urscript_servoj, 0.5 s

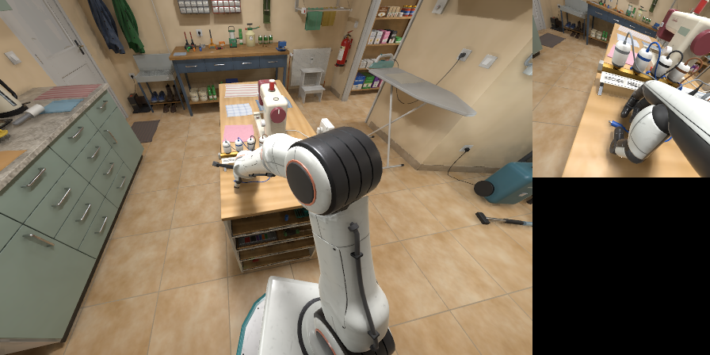R joints -37 24 110 130 -14 -87, 590 402 13, -1 26 -96, 100 5 0, 12, tips 25 43 155, 25 91 157, 9 61 105, -14 57 94, -30 56 84. Torso joints 480. Camera 20 170 686, 67 10 -74, 16 -99 0
servoj([-0.6534, 0.4231, 1.9144, 2.2685, -0.2480, -1.5194])
rq_move(233)
set_thumb([0.025, 0.043, 0.155])
set_index([0.025, 0.091, 0.157])
set_middle([0.009, 0.061, 0.105])
set_ring([-0.014, 0.057, 0.094])
set_little([-0.030, 0.056, 0.084])
set_torso([0.480])

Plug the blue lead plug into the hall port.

servoj([-0.6558, 0.4341, 1.9235, 2.1819, -0.2365, -1.4350])
set_index([0.025, 0.091, 0.156])
set_middle([0.008, 0.062, 0.105])
